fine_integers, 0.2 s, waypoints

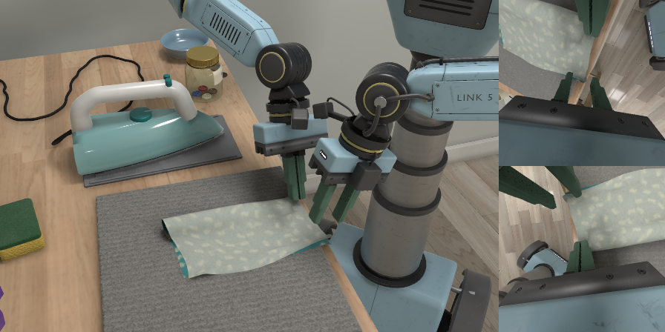R 424 -123 30, 34 31 -89, 75 -66 5, 2. L 469 -51 52, 24 -19 -95, -73 60 -31, 34. Camera 1041 114 618, -69 -36 -63, -47 88 0
42355,-12276,3018,-26504,-12256,-6725,151,46889,-5129,5238,-12713,26886,-4258,3406

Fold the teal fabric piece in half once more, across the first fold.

42356,-12282,2934,-26505,-12256,-6707,273,47023,-5057,4290,-12600,26951,-4269,3106
